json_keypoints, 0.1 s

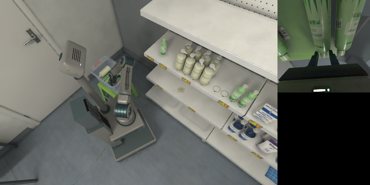R 59 458 484, -26 -12 -96, 41 -91 0, 35. Base. Camera 83 -446 1890, 13 45 -88, 90 -43 -9
{"arm": {"points": [90.6, 472.7, 599.2, 48.0, 483.5, 484.2, 70.6, 433.3, 484.3]}, "base": [0.0, 0.0, 0.000]}

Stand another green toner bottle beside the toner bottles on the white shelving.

{"arm": {"points": [87.3, 471.6, 588.6, 44.7, 482.5, 473.7, 67.2, 432.4, 473.7]}}
